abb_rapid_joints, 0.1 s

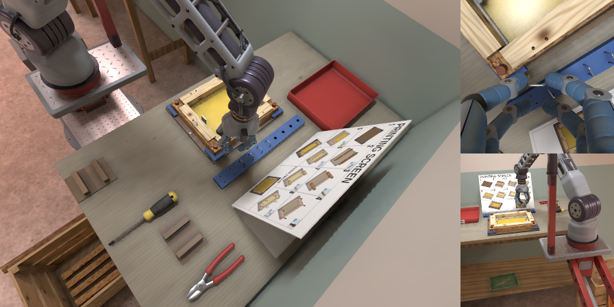R joints -24 37 92 0 51 -33, 843 246 916, 0 0 -100, 54 84 0, 20, tips 18 -18 146, 18 18 147, -18 13 145, -18 -15 145. Torso joints 380. Base. Camera 1036 -15 1505, -27 35 -90, 65 75 10
MoveAbsJ [-24.1,37.0,92.4,0.0,50.7,-33.2], vmax, fine, tool0;
g_MoveTo 19.6;
Set_thumb [18.4,-17.8,146.4];
Set_index [18.4,17.9,146.7];
Set_middle [-18.4,13.4,144.9];
Set_ring [-18.4,-15.0,145.0];
Set_torso [380.0];
Set_base [0.0,0.0,0.0];

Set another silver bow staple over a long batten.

MoveAbsJ [-25.1,36.7,92.9,-0.1,50.5,-40.7], vmax, fine, tool0;
g_MoveTo 4.6;
Set_thumb [18.4,-15.8,145.4];
Set_index [18.4,13.7,145.4];
Set_middle [-18.4,14.4,144.9];
Set_ring [-18.4,-16.0,145.0];
Set_base [-0.1,0.0,0.0];
